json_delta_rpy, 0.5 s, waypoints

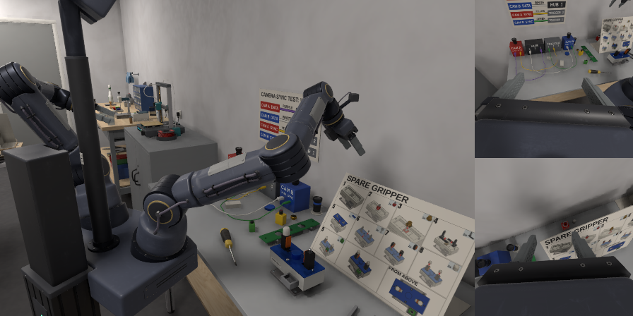R 556 -537 1228, 49 -42 -77, -65 -76 0, 66. L 251 340 1284, 69 -57 -43, -66 -75 -5, 110. Base. Camera -445 -787 1497, 78 55 -30, 58 -81 0

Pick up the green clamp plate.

{"right": {"position": {"x": 34.5, "y": 8.2, "z": 1.1}, "rotation": {"roll": 1.8, "pitch": 1.5, "yaw": 5.6}}, "left": {"position": {"x": -0.1, "y": 0.0, "z": 0.2}, "rotation": {"roll": 0.0, "pitch": -0.1, "yaw": 0.0}}, "base": {"forward": 0.0, "left": 0.1, "turn_left": 0.0}}
